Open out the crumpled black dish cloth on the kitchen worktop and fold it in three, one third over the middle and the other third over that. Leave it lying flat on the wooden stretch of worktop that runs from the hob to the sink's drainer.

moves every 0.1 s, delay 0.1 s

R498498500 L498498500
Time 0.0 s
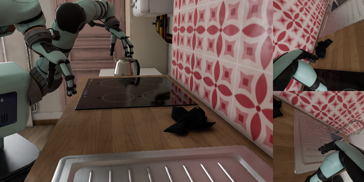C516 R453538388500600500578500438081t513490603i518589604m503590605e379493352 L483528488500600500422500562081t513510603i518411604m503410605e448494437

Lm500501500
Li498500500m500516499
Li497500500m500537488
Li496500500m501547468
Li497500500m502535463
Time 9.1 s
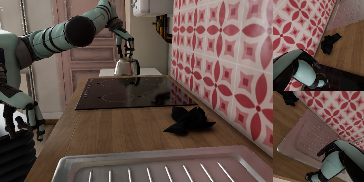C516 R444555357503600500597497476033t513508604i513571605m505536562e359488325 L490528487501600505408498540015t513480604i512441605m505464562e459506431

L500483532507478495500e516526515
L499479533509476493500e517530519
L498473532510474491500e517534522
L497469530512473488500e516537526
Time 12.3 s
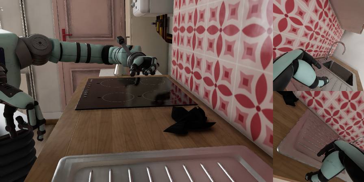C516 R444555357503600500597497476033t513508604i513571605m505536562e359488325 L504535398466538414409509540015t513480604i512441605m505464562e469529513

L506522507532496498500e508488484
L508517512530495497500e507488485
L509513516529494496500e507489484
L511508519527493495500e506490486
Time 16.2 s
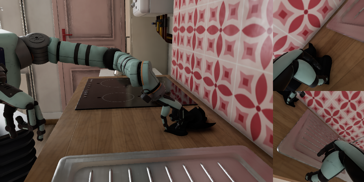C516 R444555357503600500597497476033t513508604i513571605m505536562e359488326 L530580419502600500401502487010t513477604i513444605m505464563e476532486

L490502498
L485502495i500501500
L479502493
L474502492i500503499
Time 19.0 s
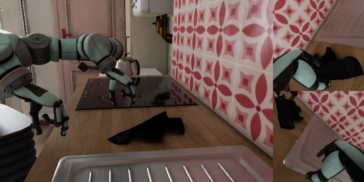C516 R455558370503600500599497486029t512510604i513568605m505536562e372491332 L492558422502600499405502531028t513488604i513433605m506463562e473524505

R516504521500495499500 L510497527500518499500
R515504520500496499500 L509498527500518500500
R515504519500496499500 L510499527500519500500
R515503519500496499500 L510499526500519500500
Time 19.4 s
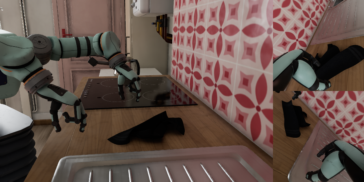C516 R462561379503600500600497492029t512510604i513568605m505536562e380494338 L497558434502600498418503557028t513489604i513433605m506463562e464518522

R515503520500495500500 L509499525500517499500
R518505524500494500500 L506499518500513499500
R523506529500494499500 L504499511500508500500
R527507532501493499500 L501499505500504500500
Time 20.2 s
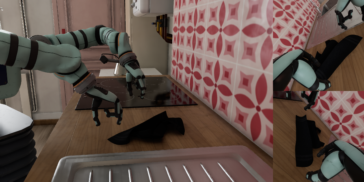C516 R481567402502600501600498509029t512510604i513568605m505536562e396504357 L501559443503600498431503573028t513489604i513433605m506463562e457509530

R501499503500499498500
hold
hold
R498499499500500500500
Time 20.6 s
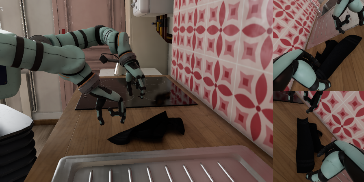C516 R483567403503600501599496511029t512510604i513568605m505536562e398505360 L500558443503600498431503573028t513489604i513433605m506463562e457509530

hold
R499498500 L500499501499502500500
L504500501499507500500
R499499501500501500500 L508501501500512500500
R499499501 L511502501501515500500
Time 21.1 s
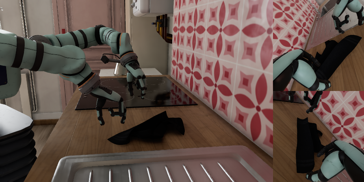C516 R483567403503600501599497511029t512510604i513568605m505536562e398505361 L502559443502600497437504578028t513489604i513433605m506463562e457510530

R499499501 L513502502500517500500
R499499501500501500500 L513502502500518500500
R498499501 L513504502500518499500
R498500501 L513505502500518499500
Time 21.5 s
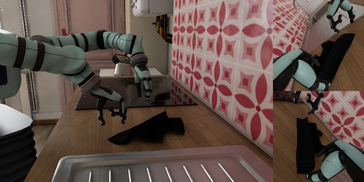C516 R483567404503600501600497509029t512510604i513568605m505536562e398505361 L508561444501600497459503591028t513489604i513433605m506463562e460518528

R498501501500501499500 L512506502500518500500
R499502501 L512508501500518500500
R499504501500501500500 L512513501500517499500
R499508502 L512519501500516499500
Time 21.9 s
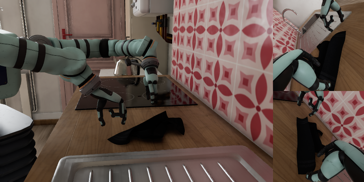C516 R484569404504600501600496508029t512510604i513568605m505536562e399506362 L515565445500600496486504599028t513489604i513433605m506463562e464528522

R498513501 L509524501501512499500
R498519500 L504526501501506499500
R498520500 L500523501
R498516500 L498517500500501500500
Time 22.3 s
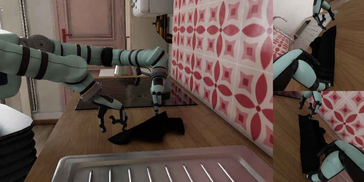C516 R484576405503600501600497508029t512510604i513568605m505536562e400511363 L518576445500600496501504600028t513489604i513433605m506463562e466536517

R498509500t500505500i500495500 L498509499t500495500i500505500
R499504500 L498504499
R500502500t500505500 L498503498i500505500
R501502500t500504500i500495500 L499503497i500505500
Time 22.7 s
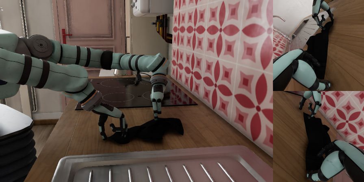C516 R484580405504600501600496508026t513513605i512567605m505536562e400513363 L518580445500600496502504600026t512489604i513436605m506463562e466538517

R502502500t500504500i500495500 L500503496i500505500
R503502500t500504500i500495500 L500503496t501498500i500505500
R502502500t500504500i501494500 L499503496t501499500i500505500
R502502500t500505500i501494500 L499502496i500505500
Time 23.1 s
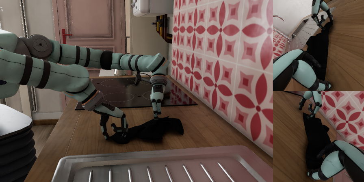C516 R485580405504600501600496508021t512516605i512563605m505536562e401514365 L518580444500600497502503600027t512492605i513442605m506463562e466538515

R502502500t500505500 L499502496t501498500i500505500
R502502500t500505500i500495500 L499502496t501498500i500505500
R501502500t500505500i500495500 L499502496t500498500i500505500
R501502500t500505500i500495500 L499502497i500505500
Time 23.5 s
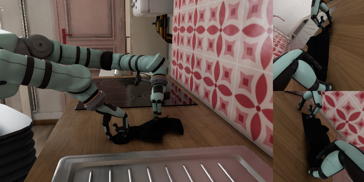C516 R486580405504600501600496508014t512521605i513558605m505536562e401515366 L518580442500600497502503600026t512494604i513448605m506463562e467538515

R502502500t500505500i500495500 L499502497i500505500
R502502500t500506500i500495500 L499502497i501505500
R501502500t500506499i500496500 L499502497i501505500
R501502500t500506499i500496500 L499502497i501505500
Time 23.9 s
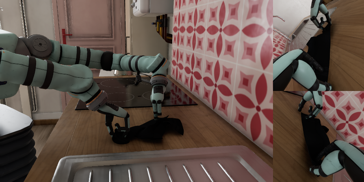C516 R488579405504600501600496508006t513526605i513553605m505536562e401515367 L518580441500600496502504600024t512494604i513453605m506463562e467539514

Rt500506499i501496500 L499502498i501505499
R500502500i501495500 L499502498i501504499
R500502500t500501500i501495500 Lt501496500i500501500
R500501501i501494500 L499500499t501489500i501506498
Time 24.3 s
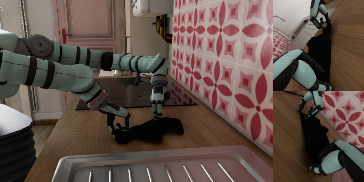C516 R488579405504600501600496508002t513528605i513550606m505536562e401516367 L518580440500600497502503600022t512495604i515459605m506463562e467539513

R499499501t500506498i501494498 L499498500t501479498i502514493m500500498
R498496500t501517494i503486494m500500498 L499494500t502470495i504523487m500500497
R498490500t502525490i504479489m500500497 L499489500t502473494i504519488
R497483500t502525489i503479489 L498483500t502481494i503511492m500500497
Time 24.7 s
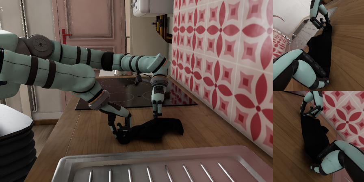C516 R489579405503600501600497508000t514532604i515544605m505536561e401514367 L518579440499600497502503600000t512478603i517472599m506463560e467538514

R497483500i503479489m500500497 L497483500t501501501i498489505m500500503
Lt501497501
R498497500m500500497 Lt501496501i498488505
Lt501494501
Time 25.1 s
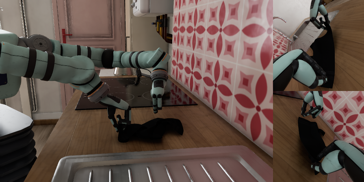C516 R489574405504600501600496508000t513533604i514545605m505537558e401512367 L518574440500600496502504600000t512476604i515464603m506464562e468536514

Rm500500497 Lt500494500
L498498500t500494500
Rm500500498 Lt500497500i499497501
R497494500m500500498 L498496500t500504500i498488500
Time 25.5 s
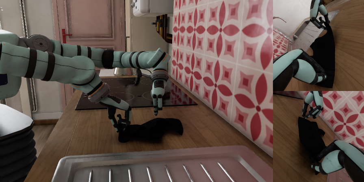C516 R489574405503600501600497508000t513533604i514544605m505537556e401512367 L518574440499600496502504600000t512469605i514458605m506463562e468536514

R498488500m500500498 L499493501500499500500t500511500i498483501
R498479500 L498489502500498501500t500516500i499481500
R497469500m500501498 L497485503500497501500t500516500i499483500
R495462500 L496483504500494502500
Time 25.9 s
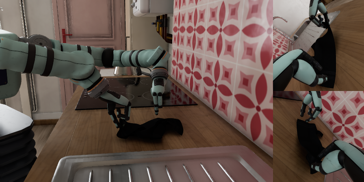C516 R489569405503600501600497508000t513533604i514544605m505537554e401509367 L518572441499600496500504600012t512478605i513443606m506463562e468534515

R494459500 L494482505500491503500
R493458500500500501500 L492483506499489504500i500498500
R492460500 L491484506499487505500
R492463500 L490487507499485506500
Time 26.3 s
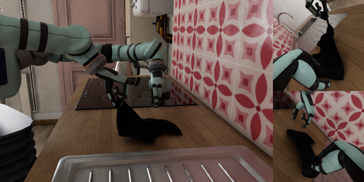C516 R487550405503600501600497508000t513533604i514544605m505538552e398496365 L516564443494600495485504599028t512489605i512433606m506463562e465527521

R492467500500500501500 L489489507498484507500
R491470499 L488490507498484507500
R491472500 L488492507498483506500
R491475500 L488493507497483506500
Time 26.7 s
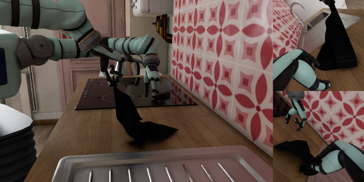C516 R484538405502600501600498508000t513533604i514544605m505538552e395490365 L512560446487599491464504593029t512489605i512433606m506463562e462521526

R491477500500500501500 L487494507497484506500
R492479499 L487495507497484505500
R492480500500500501500 L488496507496484505500
R492481500 L488497506496485505500
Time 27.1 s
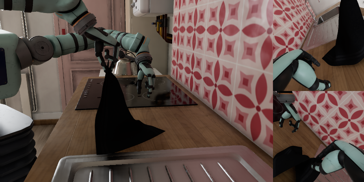C516 R481527405501600501600499508000t513533604i514544605m505538552e392484365 L506558449482597482438503578029t512489605i512433606m506463562e454506532

R492482500 L488497506496485504500
R493487500 L489497505497488503500
R494491499 L492497504498492502500
R497495500 L496497502498496501500
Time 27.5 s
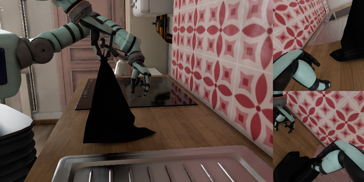C516 R478521406501600501600499508000t513533604i514544605m505538552e390480365 L502558451481594473423503564029t512489605i512433606m506463562e448491531

L498498501
R499498500
hold
hold
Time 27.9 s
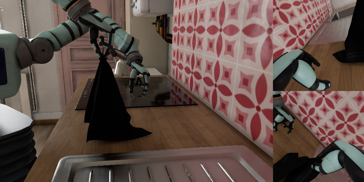C516 R478520406500600501600500508000t513533604i514544605m505538552e390480365 L502558451481594471422504562029t512489605i512433606m506463562e448490531

hold
hold
R497499499 L498498501
hold
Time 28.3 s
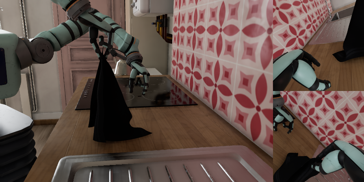C516 R478520405501600501600499508000t513533604i514544605m505538552e390480365 L502558451481594471422504563029t512489605i512433606m506463562e448490531

hold
hold
hold
hold
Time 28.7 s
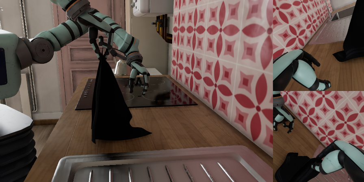C516 R478520405500600501600500508000t513533604i514544605m505538552e390480364 L502558451481594471422504563029t512489605i512433606m506463562e448490531

hold
hold
hold
hold
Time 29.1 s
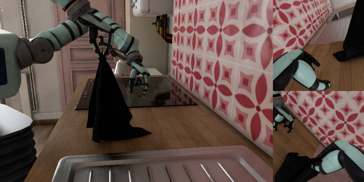C516 R478520405500600501600499508000t513533604i514544605m505538552e390480364 L502558451481594471422504563029t512489605i512433606m506463562e448490531

hold
hold
hold
hold
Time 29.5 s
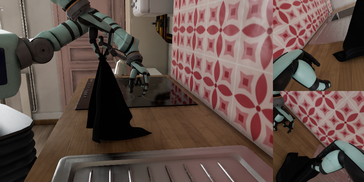C516 R478520405500600501600499508000t513533604i514544605m505538552e390480364 L502558451481594471422504563029t512489605i512433606m506463562e448490531

hold
hold
hold
hold
